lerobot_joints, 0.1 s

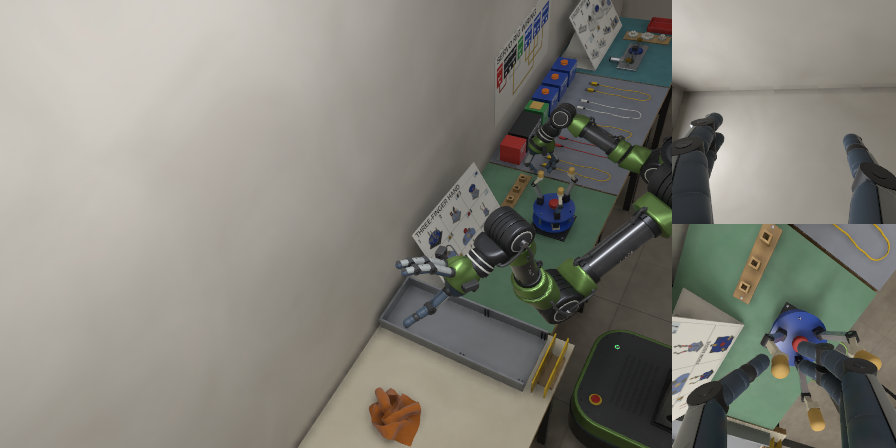R joints 5 10 102 24 -84 143, 559 -223 1063, -5 -2 -100, -81 -58 6, 30, tips 0 -24 145, 12 23 147, -12 23 147. L joints 58 57 107 -4 -107 -7, 451 813 1666, 55 83 12, -4 17 -98, 126, tips 0 75 145, 12 -74 147, -12 -74 146. Torso joints 817. Base. Camera 43 1325 2592, 50 -47 -72, -81 -56 -20
{"right_j1.pos": 5.3, "right_j2.pos": 9.9, "right_j3.pos": 102.4, "right_j4.pos": 23.8, "right_j5.pos": -83.7, "right_j6.pos": 142.7, "right_grip.pos": 24, "right_thumb_x.pos": 0.0, "right_thumb_y.pos": -24.4, "right_thumb_z.pos": 145.3, "right_index_x.pos": 11.5, "right_index_y.pos": 22.9, "right_index_z.pos": 146.7, "right_middle_x.pos": -11.5, "right_middle_y.pos": 23.3, "right_middle_z.pos": 146.9, "left_j1.pos": 57.7, "left_j2.pos": 57.5, "left_j3.pos": 107.1, "left_j4.pos": -4.1, "left_j5.pos": -107.0, "left_j6.pos": -7.4, "left_grip.pos": 100, "left_thumb_x.pos": 0.0, "left_thumb_y.pos": 75.2, "left_thumb_z.pos": 145.4, "left_index_x.pos": 11.5, "left_index_y.pos": -73.6, "left_index_z.pos": 146.7, "left_middle_x.pos": -11.5, "left_middle_y.pos": -73.7, "left_middle_z.pos": 146.3, "t1.pos": 816.6, "forward.pos": 0.0, "left.pos": 0.0, "turn_left.pos": 0.0}

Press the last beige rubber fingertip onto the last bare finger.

{"right_j1.pos": 5.6, "right_j2.pos": 11.4, "right_j3.pos": 107.0, "right_j4.pos": 24.2, "right_j5.pos": -89.8, "right_j6.pos": 144.1, "right_grip.pos": 24, "right_thumb_x.pos": 0.0, "right_thumb_y.pos": -23.8, "right_thumb_z.pos": 145.1, "right_index_x.pos": 11.5, "right_index_y.pos": 22.9, "right_index_z.pos": 146.7, "right_middle_x.pos": -11.5, "right_middle_y.pos": 23.2, "right_middle_z.pos": 147.0, "left_j1.pos": 57.7, "left_j2.pos": 57.5, "left_j3.pos": 107.1, "left_j4.pos": -4.1, "left_j5.pos": -107.0, "left_j6.pos": -7.4, "left_grip.pos": 100, "left_thumb_x.pos": 0.0, "left_thumb_y.pos": 75.2, "left_thumb_z.pos": 145.4, "left_index_x.pos": 11.5, "left_index_y.pos": -74.1, "left_index_z.pos": 146.5, "left_middle_x.pos": -11.5, "left_middle_y.pos": -74.6, "left_middle_z.pos": 146.3, "t1.pos": 816.6, "forward.pos": 0.0, "left.pos": -0.2, "turn_left.pos": 0.0}
